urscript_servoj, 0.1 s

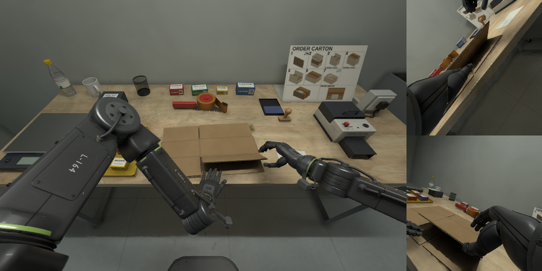R joints 1 80 -31 127 9 -8 82, 440 -213 1010, 27 53 -80, 87 22 45, 35, tips 13 16 105, 18 63 105, 3 63 105, -10 64 102, -23 65 92. L joints 87 2 -135 122 19 -81 132, 357 -36 890, 13 -4 -99, -95 27 -14, 25, tips 46 -87 62, 23 -121 81, 3 -129 86, -15 -122 82, -34 -104 71. Torso joints 809. Base. Head 0 49. Camera 131 -2 1477, 66 0 -75, 0 -100 0
servoj([0.0127, 1.3985, -0.5421, 2.2192, 0.1533, -0.1413, 1.4276]) # right
rq_move(145) # right
set_thumb([0.013, 0.016, 0.105]) # right
set_index([0.018, 0.063, 0.105]) # right
set_middle([0.003, 0.063, 0.105]) # right
set_ring([-0.010, 0.064, 0.102]) # right
set_little([-0.023, 0.065, 0.092]) # right
servoj([1.5152, 0.0324, -2.3607, 2.1280, 0.3248, -1.4168, 2.2990]) # left
rq_move(176) # left
set_thumb([0.046, -0.087, 0.062]) # left
set_index([0.023, -0.121, 0.081]) # left
set_middle([0.003, -0.129, 0.086]) # left
set_ring([-0.015, -0.122, 0.082]) # left
set_little([-0.034, -0.104, 0.071]) # left
set_torso([0.809])
set_base([0.000, 0.000, 0.0000])
set_head([-0.0001, 0.8487])

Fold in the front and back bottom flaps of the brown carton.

servoj([-0.0384, 1.3692, -0.4865, 2.2164, -0.1945, -0.2180, 1.7528]) # right
rq_move(146) # right
set_index([0.018, 0.064, 0.105]) # right
set_little([-0.023, 0.066, 0.092]) # right
servoj([1.5130, 0.0319, -2.3622, 2.1257, 0.3228, -1.4164, 2.2996]) # left
set_middle([0.003, -0.128, 0.086]) # left
set_ring([-0.015, -0.122, 0.081]) # left
set_little([-0.034, -0.105, 0.071]) # left
set_torso([0.810])
set_head([-0.0016, 0.8487])
